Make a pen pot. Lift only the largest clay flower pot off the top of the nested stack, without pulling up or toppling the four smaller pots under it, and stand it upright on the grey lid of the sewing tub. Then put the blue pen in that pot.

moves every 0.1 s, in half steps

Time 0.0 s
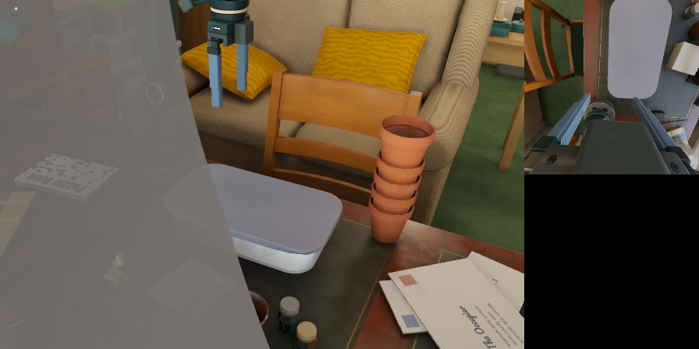C532 R488587457500600500454500411080

hold
R507500498500500497500
R516498492496500495460
R536496482494500488460
R559494472490500480480
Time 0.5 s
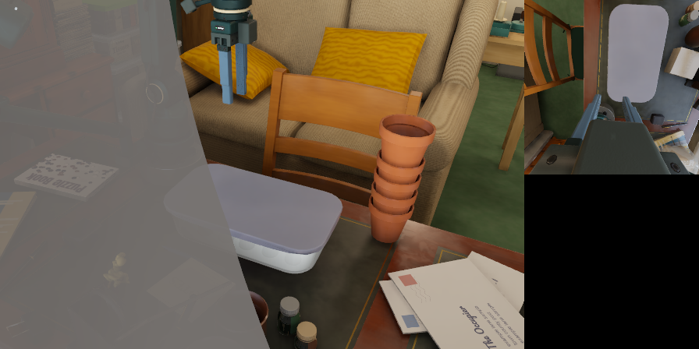C532 R491587456504600498454500411030

R584490461486500472500
R602488451482500464500
R614486445480500460500
R618484443480500460500
R620484443480500460500
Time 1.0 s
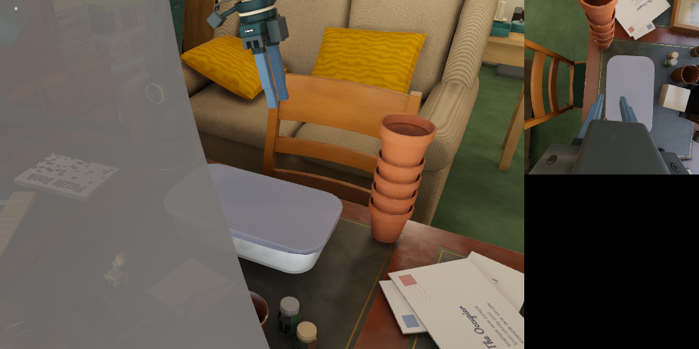C532 R511585446526596487454500411030

R620482443480500460500
R619482442480500460500
R619482442480500460500
R618484443480498460500
R618486443480498460500
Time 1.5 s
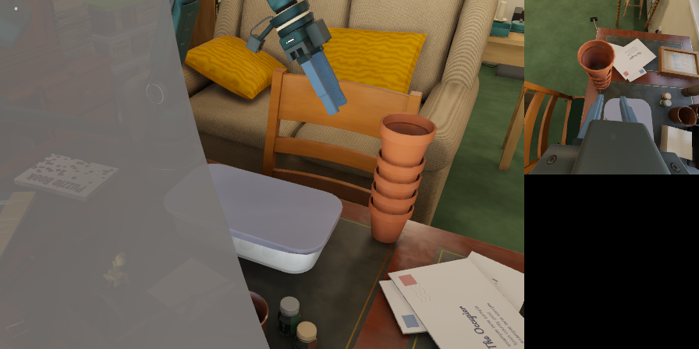C532 R538581433553580474455501411030

R610490447480498463500
R599496452482500467500
R576500462486500475500
R552502474490500483500
R531500486
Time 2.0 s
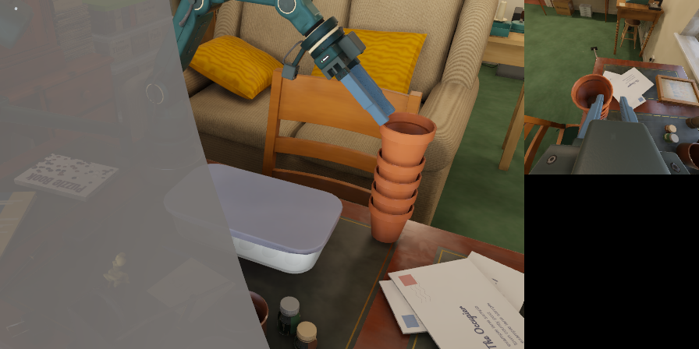C532 R555581425567566466455500411030

R515500494496500495500
R505500496
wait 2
R500500500
hold
R504506498
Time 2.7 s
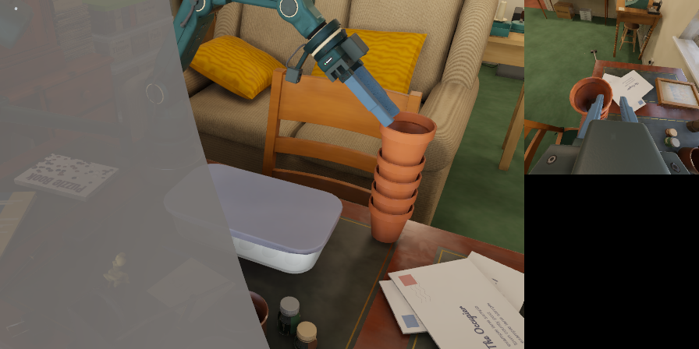C532 R556581424568564466455500411030

R511514496
R520524490
R527530488
R530532487501498498500
R527528488
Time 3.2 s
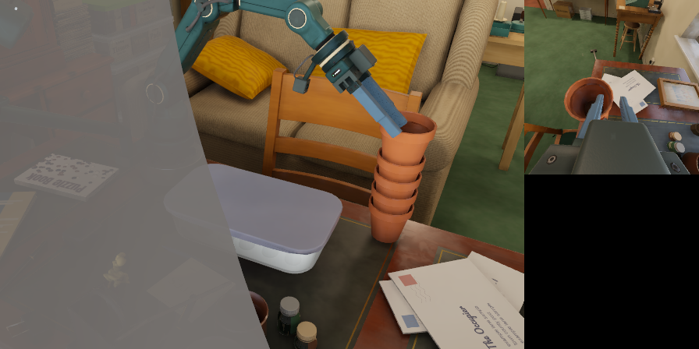C532 R560586423568564466456500410030

R519518492
R510510493
R505504496
hold
hold
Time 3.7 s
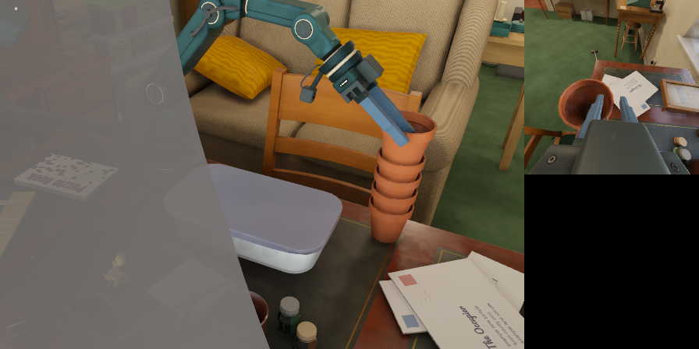C532 R563588421569564467456501410030

R500500500500500500470
hold
hold
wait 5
R500500500
hold
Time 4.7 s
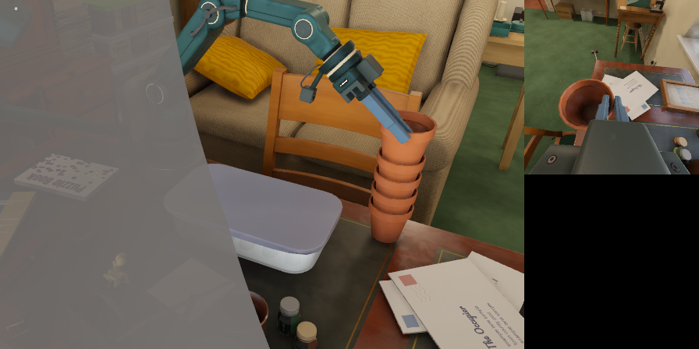C532 R563588421569564467456501410010

hold
R500500500
hold
R500500500
hold
R500498500
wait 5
R500498500
hold
hold
R500498500
hold
hold
R500498500
hold
R500496500
hold
hold
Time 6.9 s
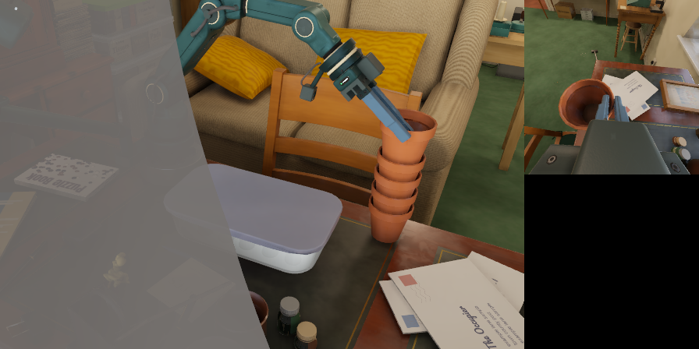C532 R563587421569564467456501410010

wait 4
R501496498
hold
hold
R498496499
hold
hold
R500494500
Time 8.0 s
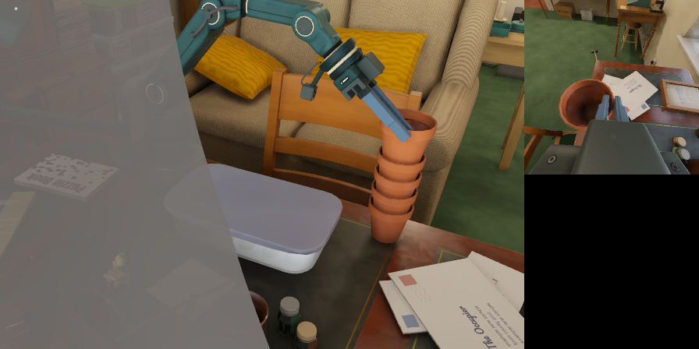C532 R563587421569564467456501410010

hold
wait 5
R500498500
hold
hold
hold
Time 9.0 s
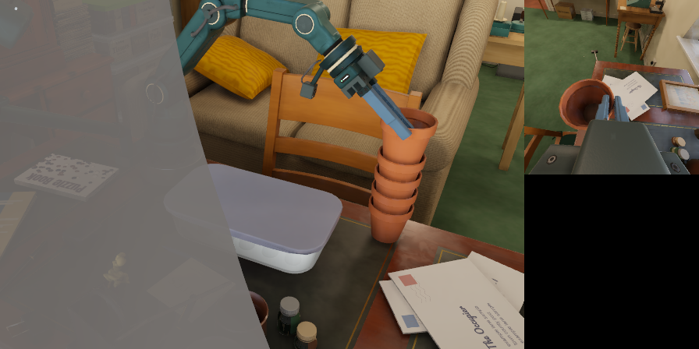C532 R563586421569564467456500410010

R501490498
R498480499
R487466498
R469458494503498500500
R440458490506496499500
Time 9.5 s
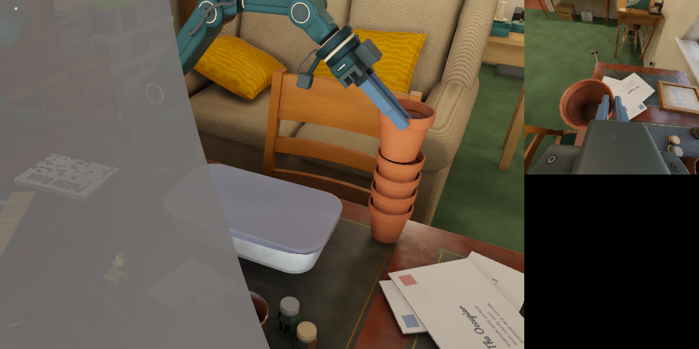C532 R560581421569564467457501410010

R412470484507494500500
R392492481506494499500
R384514478503494500500
R384540478
R388560479502496501500
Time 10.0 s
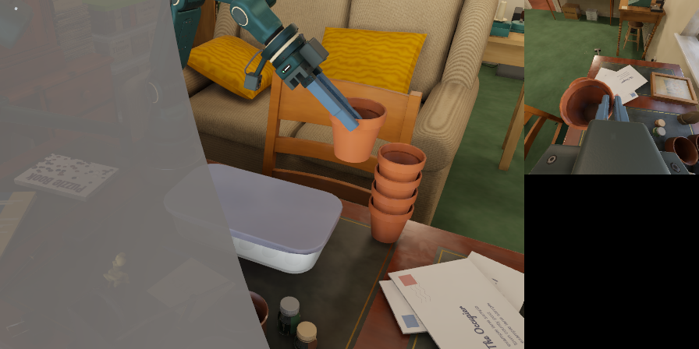C532 R538582416571565472461504408010

R393576480502500501500
R399584482502504501500
R406592485499508502500
R418594489499508502500
R439586492500508503500
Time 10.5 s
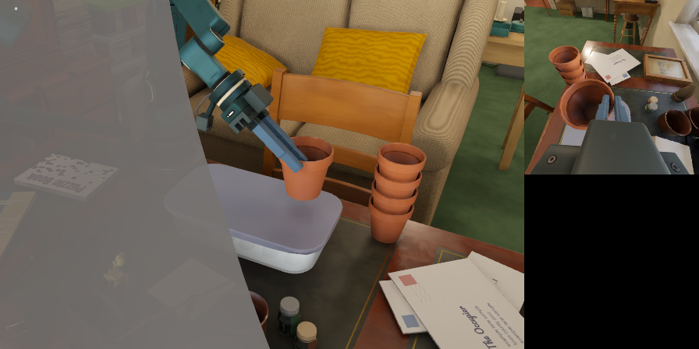C532 R518600413570564469458503409010

R461574496502506501500
R480552497
R490534500
R497516500
R499508502
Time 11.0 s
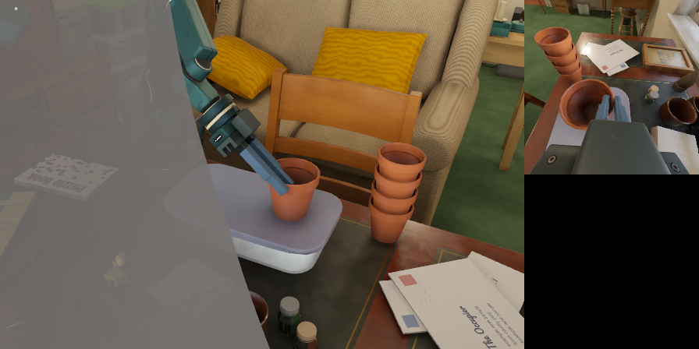C532 R514609412569565468456503410009

hold
hold
hold
R500500500500500500515
R500500500500500500512
hold
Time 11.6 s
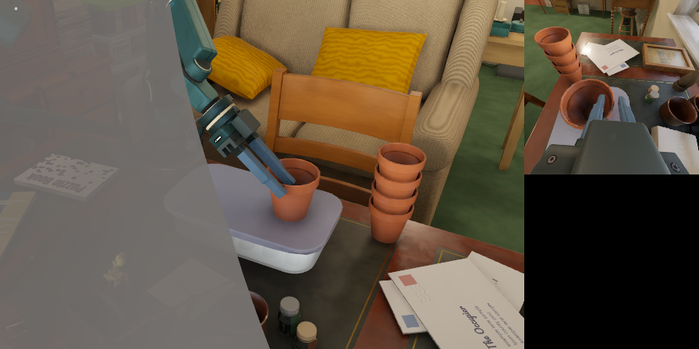C532 R514609413569565468456504410023

hold
hold
R496492502
R489484504
R477468508502498504500
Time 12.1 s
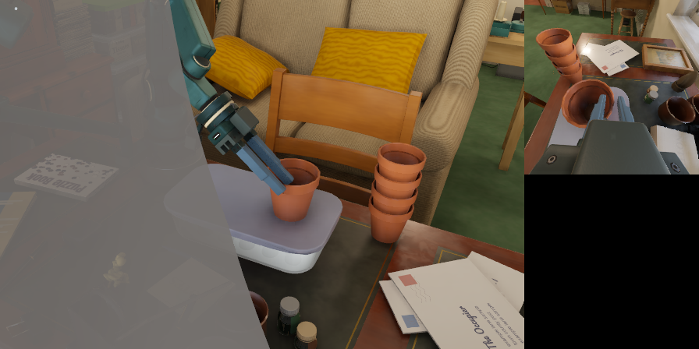C532 R513608413569565468456504410021

R467460508506496509496
R454466501512492517500
R447482490518492526500
R442506481522494534500
R442524474523496540500
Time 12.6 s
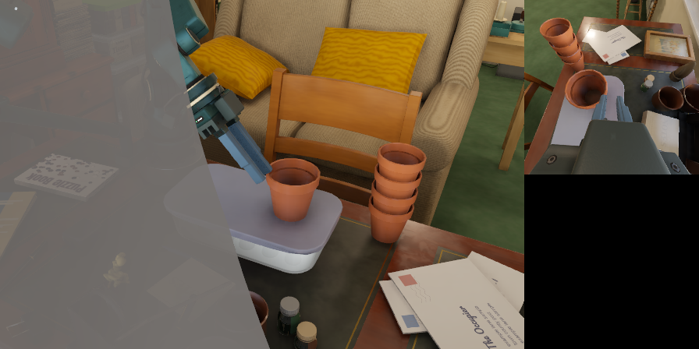C532 R503603412559578479460507409017

R444538471522498544500
R449546472521498546500
R452550474519500544500
R454552475519502544500
R455554476516502545500
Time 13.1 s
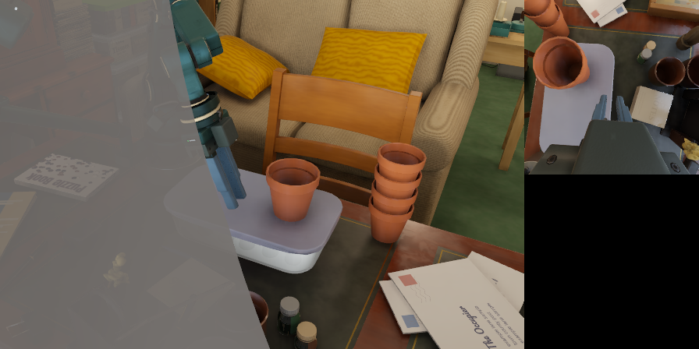C532 R493613406531595493458508410017

R458556479515502546500
R460558483515502546500
R464560485515502546500
R468562493515502546500
R473566500514500545500
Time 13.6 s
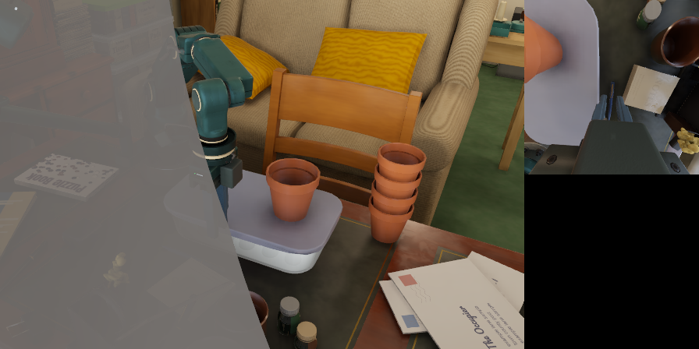C532 R485626403497600505455503411017

R480564507513500542500
R484558511511500536500
R490540510509500524500
R495524506505500514500
hold
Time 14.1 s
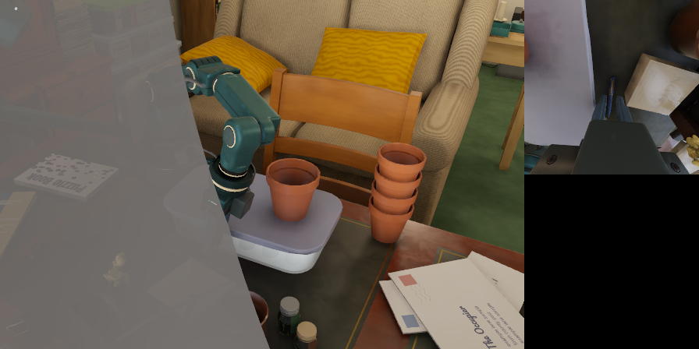C532 R482635405477597512455500411017

hold
hold
R499508502
R499516502
R496532502
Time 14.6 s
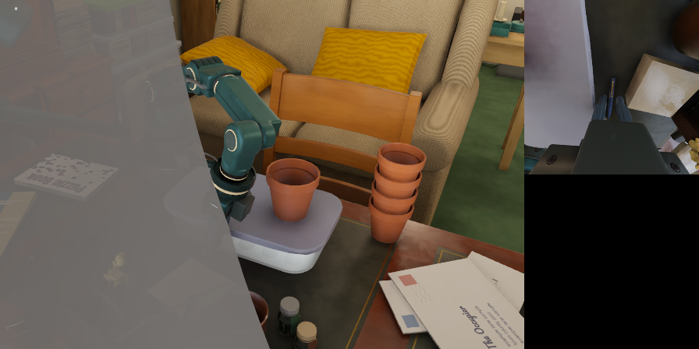C532 R482637405477597512455500411017

R493544502
R493548502
R496542502
R496530502
R499520502
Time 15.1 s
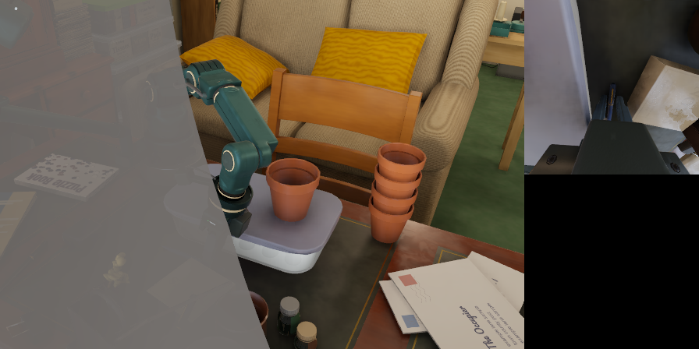C532 R481645406477597512455500411017

hold
R500504500
hold
R500500500500502500483
hold
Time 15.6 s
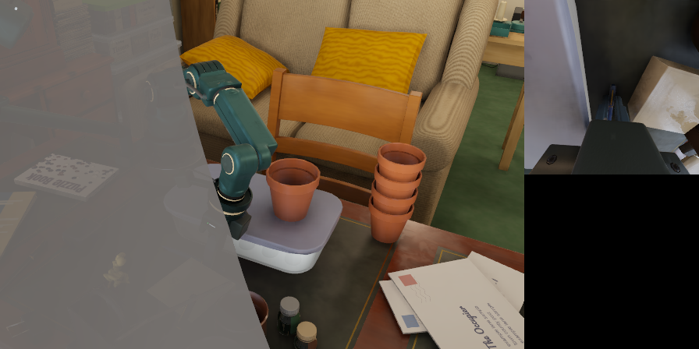C532 R481646406477597512454500411010

hold
hold
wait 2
R501490498
R501478498
R505456496
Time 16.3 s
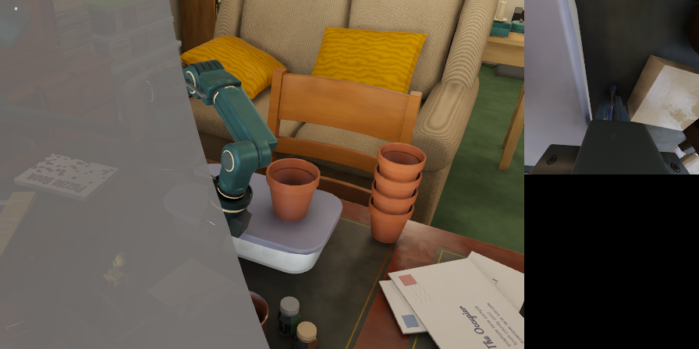C532 R481644406477597512454500411010

R509436494498498496500
R516418492496498489500
R523406490490498480500
R537398490486496469500
R551390496482494461500
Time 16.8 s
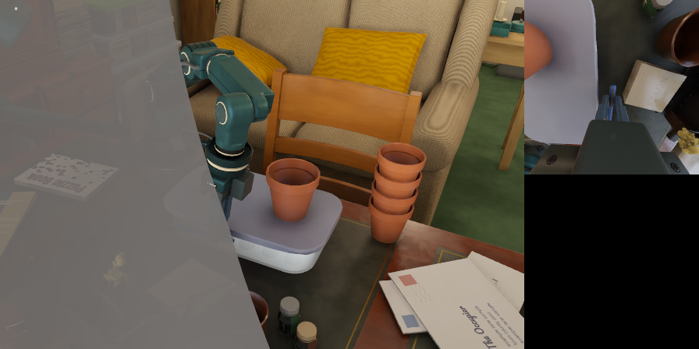C532 R486626404489599505456500410010

R564388505481494456500
R572386514480492453500
R576388522482492451500
R580388527482490451500
R583388530480490450500
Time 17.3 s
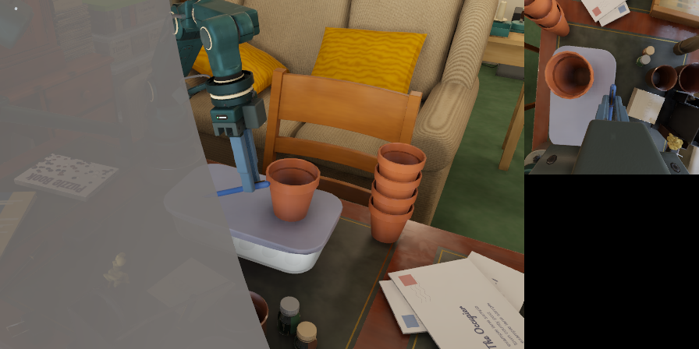C532 R502602407523597491461501408010

R587390530480492450500
R593398532481492446500
R600408533484494441500
R602428531489494442500
R597446528494496445500
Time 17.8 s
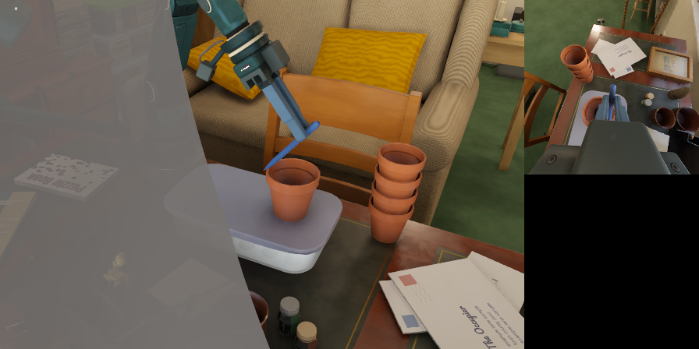C532 R522583414560578482467504406010

R574468521497496460500
R548484513499498474500
R524494505500500487500
R510498503500500493500
hold
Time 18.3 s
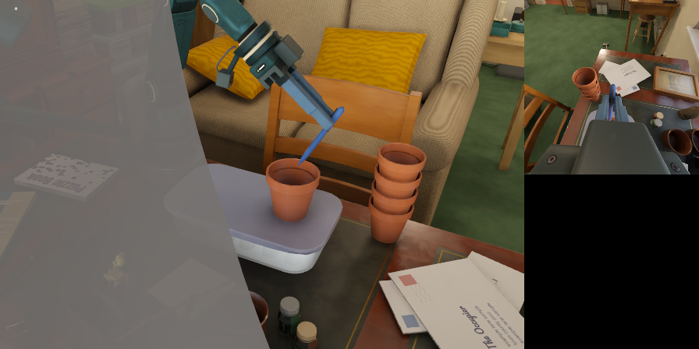C532 R530579416571568482469508405010

hold
hold
R497512500
R493526502
R488548506
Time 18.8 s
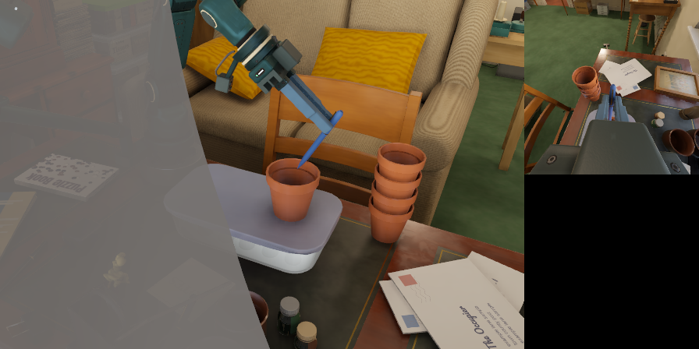C532 R530582416572567482469509405010

R484568508
R481582508
R480588510
R481578508
R484564508
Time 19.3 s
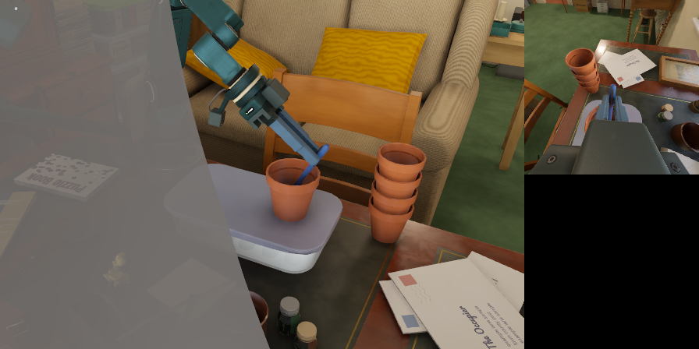C532 R526597418572567482469509405010

R489544504
R493528502
R496514502
hold
hold
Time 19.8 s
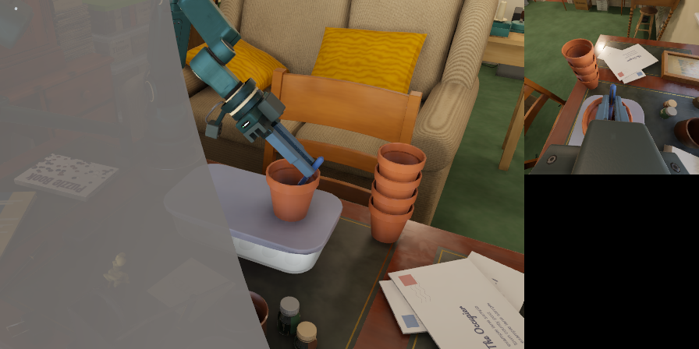C532 R525603419572568482469509405010

hold
R500500500500500500522
hold
hold
hold
R500498500
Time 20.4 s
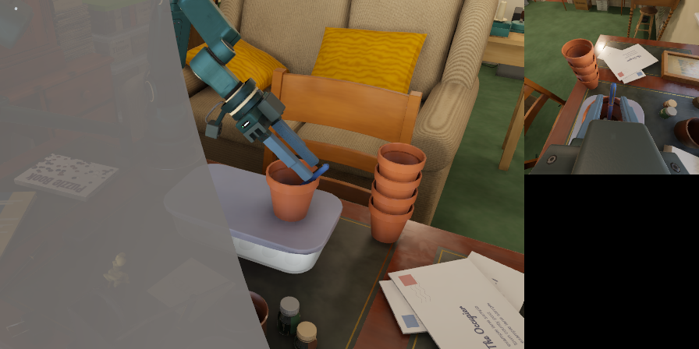C532 R525603419572568482469509405032

R493492502
R485484504
R468468509
R453452512
R444440515
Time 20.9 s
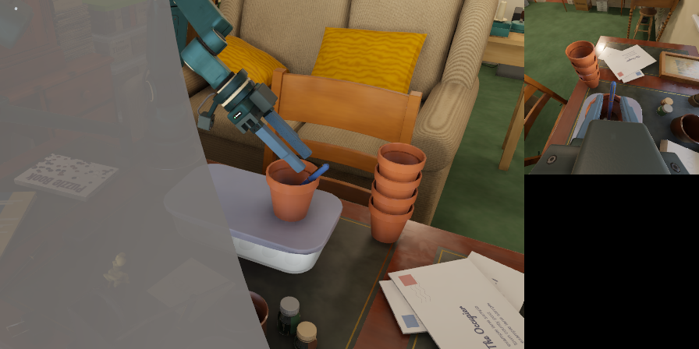C532 R520598420572567482469509405032

R442438514
R456452512
R471468508
R486484505
hold
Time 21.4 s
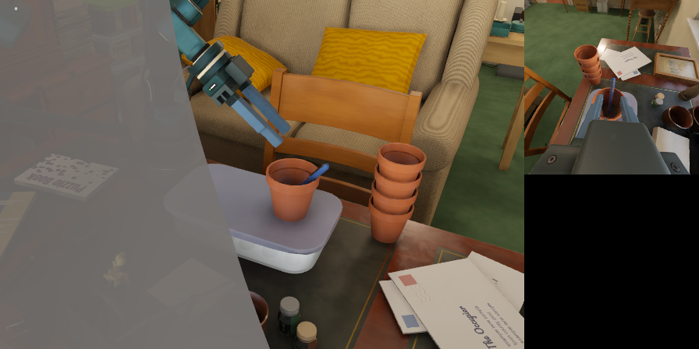C532 R512589422572568482469509405032

hold
hold
hold
hold
hold
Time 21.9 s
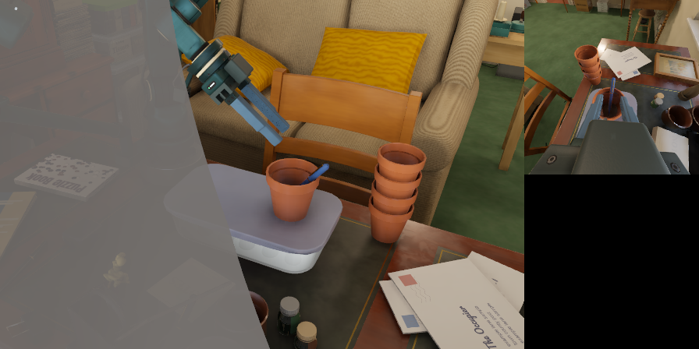C532 R512589422572568482469509405032

hold
hold
hold
hold
hold
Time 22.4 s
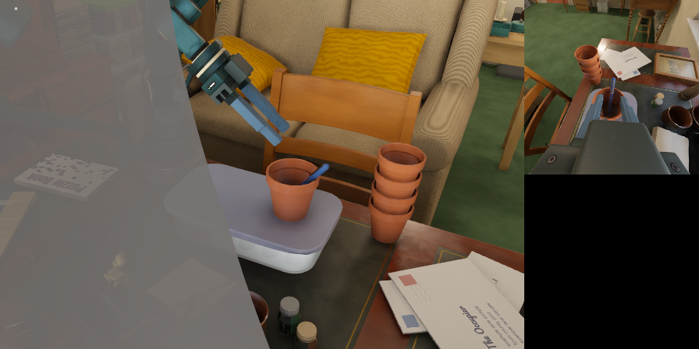C532 R512589422572568482469509405032

done
